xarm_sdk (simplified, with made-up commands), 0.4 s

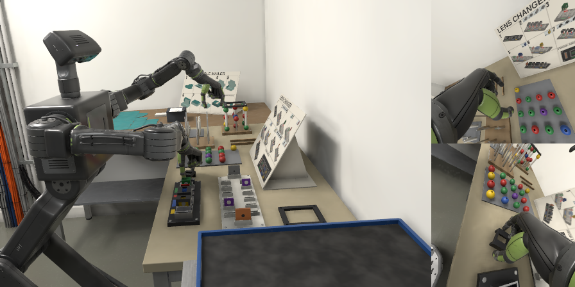R 356 178 21, 0 0 -100, 30 95 0, 37, tips 15 11 124, 15 82 126, 6 43 74, -10 41 66, -21 39 60. L 441 431 238, 0 -1 -100, -91 -41 0, 37, tips 15 -11 124, 15 -82 125, 7 -44 74, -10 -40 66, -22 -39 59. Base. Camera 621 -1191 558, -11 95 -29, 99 9 -6
right.set_servo_cartesian([355.5, 177.8, 21.5, 179.8, -0.2, 162.4])
right.set_gripper_position(325)
right.move_thumb(14.8, 11.2, 124.3)
right.move_index(15.1, 82.5, 125.5)
right.move_middle(6.1, 43.3, 74.4)
right.move_ring(-9.8, 40.6, 65.6)
right.move_little(-21.3, 39.3, 59.8)
left.set_servo_cartesian([441.3, 431.0, 238.0, 179.7, -0.5, -65.6])
left.set_gripper_position(328)
left.move_thumb(15.4, -10.9, 124.0)
left.move_index(15.3, -82.5, 125.0)
left.move_middle(6.6, -43.5, 74.2)
left.move_ring(-9.8, -40.1, 66.2)
left.move_little(-21.7, -39.4, 59.3)
base.move(0.0, 0.0, 0.0)

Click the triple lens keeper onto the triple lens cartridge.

right.set_servo_cartesian([354.7, 177.3, 18.1, 179.8, -0.1, 162.5])
right.set_gripper_position(260)
right.move_thumb(14.8, 16.2, 124.3)
right.move_index(15.1, 77.4, 125.5)
right.move_middle(6.1, 43.3, 74.5)
right.move_ring(-9.8, 40.5, 65.3)
right.move_little(-21.2, 39.5, 59.5)
left.set_servo_cartesian([441.1, 430.9, 238.1, 179.7, -0.5, -65.7])
left.set_gripper_position(331)
left.move_thumb(15.4, -11.0, 124.0)
left.move_middle(6.7, -43.5, 74.3)
left.move_ring(-9.9, -40.2, 65.6)
left.move_little(-21.2, -39.3, 58.6)
base.move(0.1, -0.1, 0.0)
